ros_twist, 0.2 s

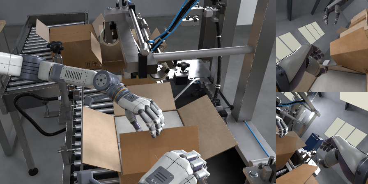R 564 -374 432, 61 20 -77, 73 25 64, 40, tips 15 19 125, 21 74 125, 4 75 125, -12 75 122, -27 77 109. L 617 -123 320, 21 -58 -79, -28 74 -61, 40, tips 15 -19 124, 21 -74 125, 4 -74 125, -12 -75 122, -28 -77 109. Base. Camera 323 -674 904, 35 75 -57, 90 -43 -1

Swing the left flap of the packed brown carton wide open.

right_twist: {linear: {x: 0.000, y: 0.000, z: 0.000}, angular: {x: 0.00, y: 0.00, z: 0.00}}
right_gripper: {position: 0.040}
right_thumb: {thumb_x: 0.000, thumb_y: 0.000, thumb_z: 0.000}
right_index: {index_x: 0.000, index_y: 0.000, index_z: 0.000}
right_middle: {middle_x: 0.000, middle_y: 0.000, middle_z: 0.000}
right_ring: {ring_x: 0.000, ring_y: 0.000, ring_z: 0.000}
right_little: {little_x: 0.000, little_y: 0.000, little_z: 0.000}
left_twist: {linear: {x: -0.038, y: -0.136, z: 0.052}, angular: {x: 0.01, y: 0.00, z: 0.07}}
left_gripper: {position: 0.040}
left_thumb: {thumb_x: 0.000, thumb_y: 0.000, thumb_z: 0.000}
left_index: {index_x: 0.000, index_y: 0.000, index_z: 0.000}
left_middle: {middle_x: 0.000, middle_y: 0.000, middle_z: 0.000}
left_ring: {ring_x: 0.000, ring_y: 0.000, ring_z: 0.000}
left_little: {little_x: 0.000, little_y: 0.000, little_z: 0.000}
cmd_vel: {linear: {x: 0.000, y: 0.000}, angular: {z: 0.00}}
